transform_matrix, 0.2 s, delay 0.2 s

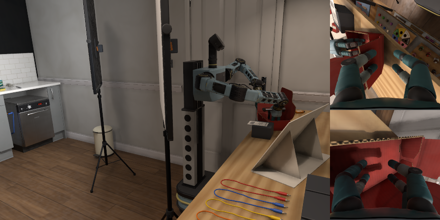R 477 25 866, -28 56 -78, -36 69 63, 43, tips 19 -46 132, 19 14 131, -19 14 131, -19 -45 132. L 371 184 904, 32 -59 -74, -35 65 -67, 35, tips 18 26 131, 19 -26 131, -19 -25 131, -19 25 131. Base. Camera 742 -1769 1392, -52 82 -25, 85 53 -4
right matrix: -0.889 -0.358 -0.284 0.477 -0.457 0.692 0.559 0.025 -0.003 0.627 -0.779 0.866; gripper: 0.043; thumb: 0.019 -0.046 0.132; index: 0.019 0.014 0.131; middle: -0.019 0.014 0.131; ring: -0.019 -0.045 0.132
left matrix: -0.880 -0.353 0.319 0.371 -0.476 0.650 -0.593 0.184 0.002 -0.673 -0.739 0.904; gripper: 0.035; thumb: 0.018 0.026 0.131; index: 0.019 -0.026 0.131; middle: -0.019 -0.025 0.131; ring: -0.019 0.025 0.131
base: 0.000 0.000 0.000

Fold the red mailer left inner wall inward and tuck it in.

right matrix: -0.888 -0.355 -0.293 0.476 -0.461 0.677 0.574 0.027 -0.005 0.645 -0.764 0.858; gripper: 0.050; thumb: 0.018 -0.053 0.131; ring: -0.019 -0.052 0.132
left matrix: -0.880 -0.345 0.327 0.378 -0.476 0.639 -0.605 0.171 0.000 -0.687 -0.726 0.906; middle: -0.019 -0.026 0.131
